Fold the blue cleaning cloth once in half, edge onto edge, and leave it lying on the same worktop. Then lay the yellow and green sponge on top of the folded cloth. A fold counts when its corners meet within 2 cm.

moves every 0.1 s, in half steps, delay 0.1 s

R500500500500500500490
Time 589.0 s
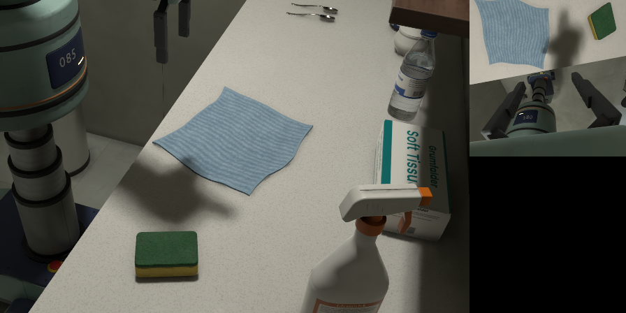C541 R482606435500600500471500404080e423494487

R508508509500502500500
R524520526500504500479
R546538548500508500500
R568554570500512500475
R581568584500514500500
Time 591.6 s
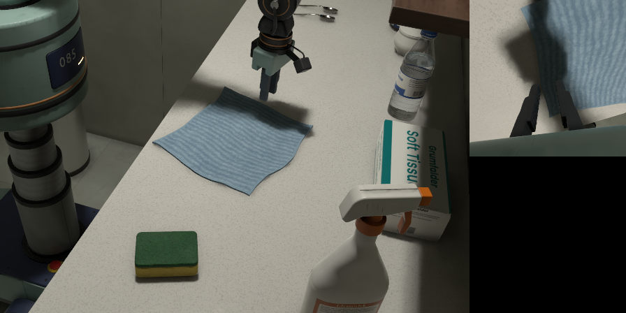C541 R527661480500600500445500417024e469530499

R499550502
R499556502
R498548503
R496536502498500499492
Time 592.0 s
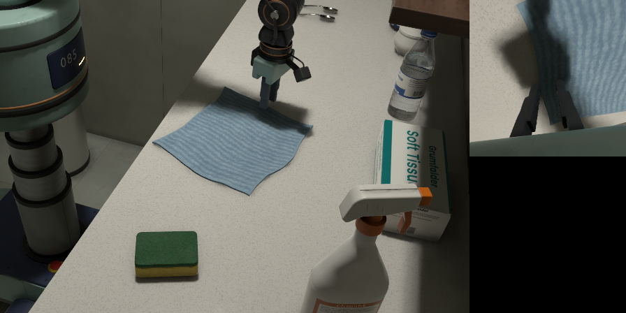C541 R528668481500600500445500417024e472535498

R500524500
R499516497500500500485
R499512495
R497508494500500500495
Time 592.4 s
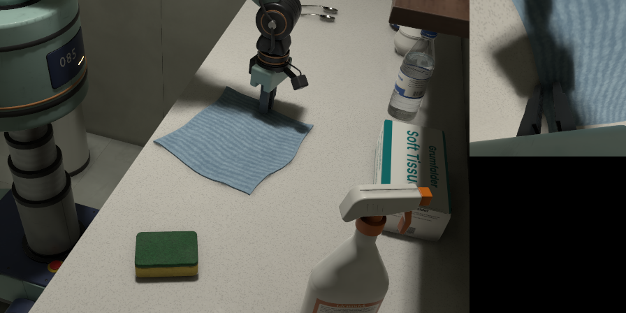C541 R528672481500600500445500417008e473537498

R495508493
R498510496
R497510498500500500500
hold
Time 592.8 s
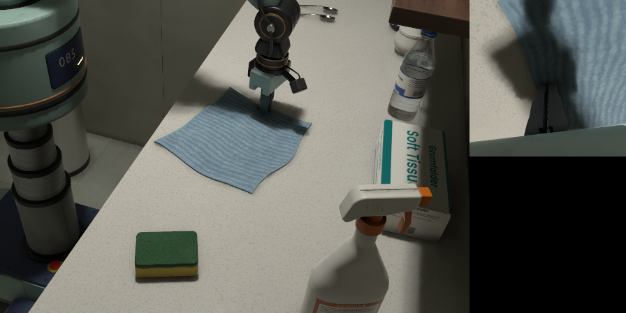C541 R527673480500600500445500417003e473537497

R497510498500500500490
hold
hold
R500494500510500494500
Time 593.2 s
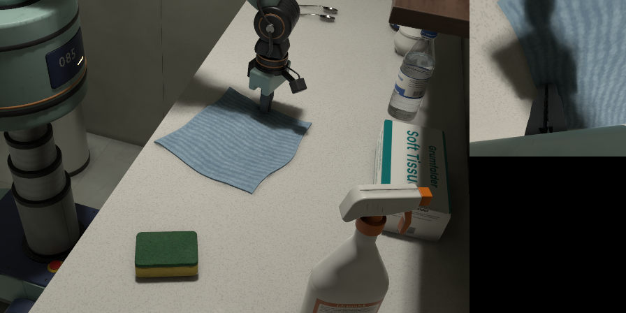C541 R527673480500600500445500417002e473537497

R499478502519500488500
R500466500530500480500
R496458495536500477500
R491460488537500475500
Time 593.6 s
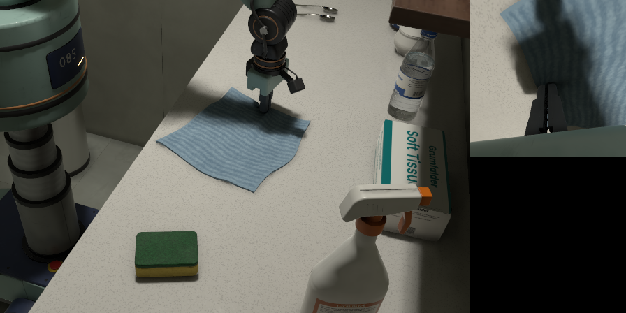C541 R527670480506599509445511417002e470535491

R484466475537500475500
R475476460537500475500
R463484444537500475500
R457492431
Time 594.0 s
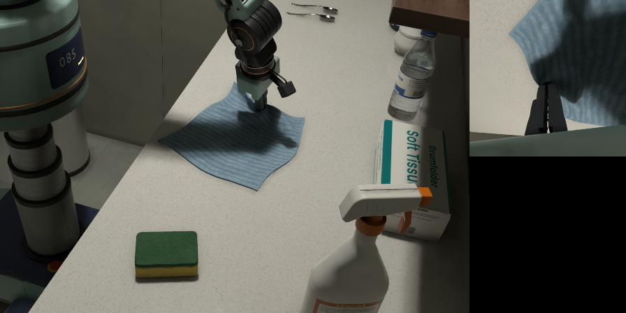C541 R524666476519594529448535422002e456534465

R451496421519500488500
R448498419
R445502420
R444506417
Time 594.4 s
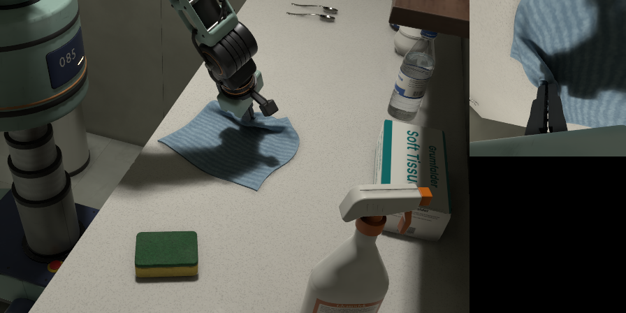C541 R518665465524590536450543425002e447536453

R444508417
R446508418
R446508418
R447510416
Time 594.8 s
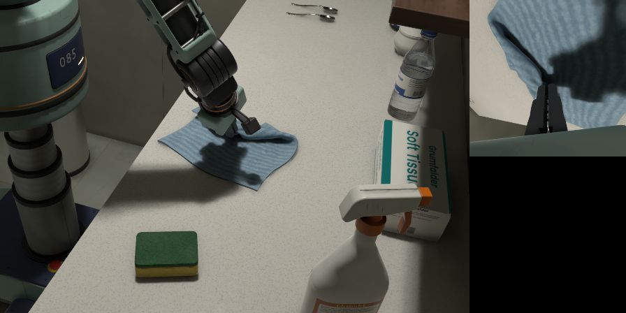C541 R508667452524590537450544425002e438537445

R448510419
R456510433
R466508450497500501516
R477506468490500506500
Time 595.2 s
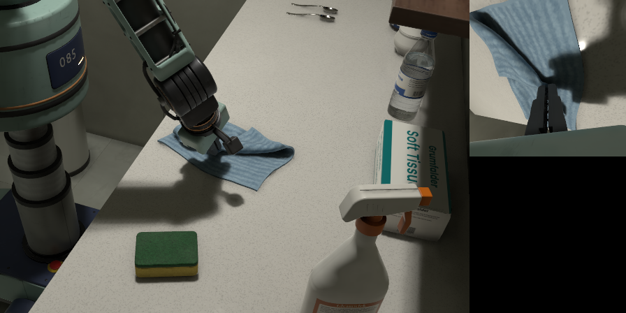C541 R502668441524590537450544425002e434539441

R486500480481500512525
R492492486471500518500
R493482492466500522540
R493472492463500525540
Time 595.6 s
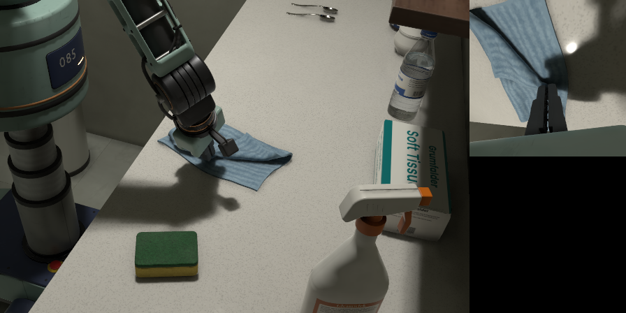C541 R499668438519594528448534422002e436537444

R493462492463500525540
R495454493462500526540
R497450494463500525540
R499460495471500518539
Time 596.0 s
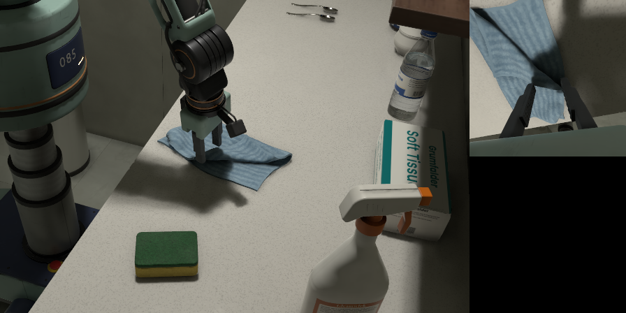C541 R498663437506599510445512417042e446528458

hold
R498488496
hold
hold
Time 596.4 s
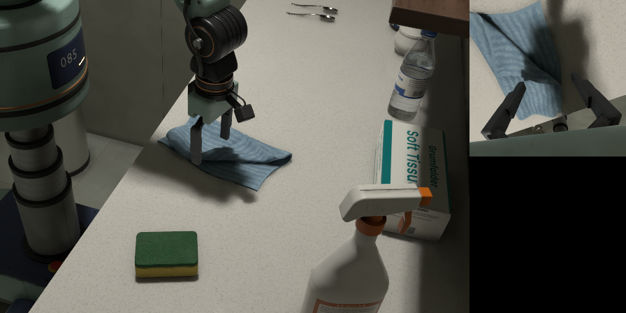C541 R499659436500600500445500417080e452524469

R495496501
R499498502
R501500503
R502500504
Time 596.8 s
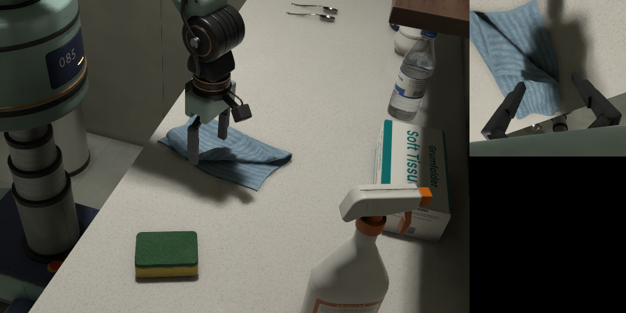C541 R498659436500600500445500417080e451524470

hold
hold
hold
hold
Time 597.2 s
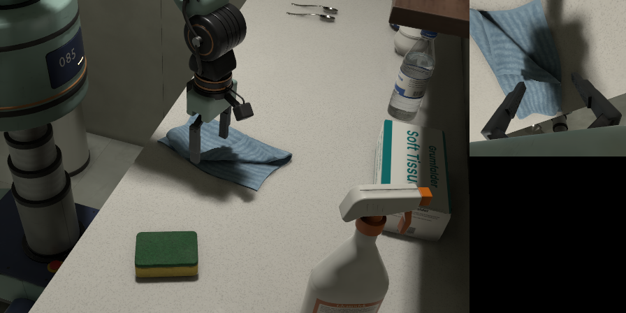C541 R499659437500600500445500416080e451524470

R498498496
hold
R503500502500496500481
R512500516500484500500
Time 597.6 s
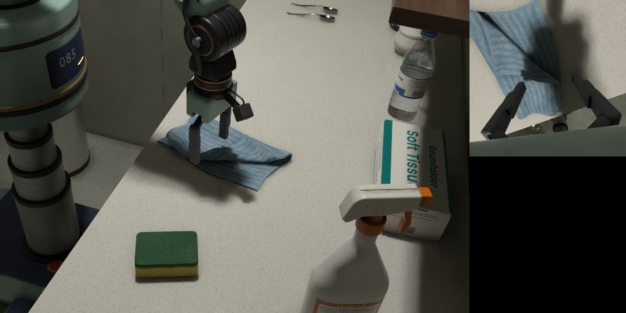C541 R498659436500600500445500417080e451524470

R525502533500470500462
R537504549500458500500
R545506558500452500460
R548508565500448500460
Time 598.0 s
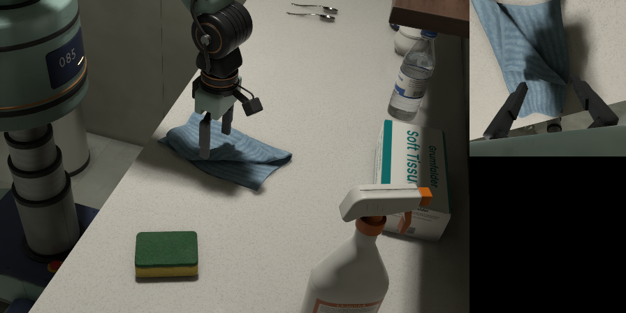C541 R502660441500600500457500410061e452524471

R550508566500446500460
R550508566500446500475
R548514565500446500482
R545526563500446500500
